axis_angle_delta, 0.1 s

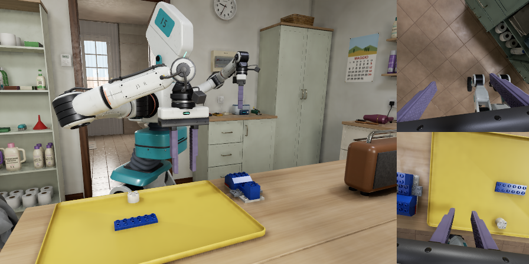R 334 -456 99, 1 0 -100, -77 -64 -1, 39. L 368 301 218, 0 -1 -100, 15 -99 1, 128. Base. Camera 570 -1047 315, -31 93 -18, 95 31 1

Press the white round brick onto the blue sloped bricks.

right position: -3.6 -1.4 0.0; rotation: 0.25 0.63 0.73 0.7
left position: 0.0 0.0 0.0; rotation: 0.81 -0.58 -0.09 0.1
base: 0.0 0.0 0.0
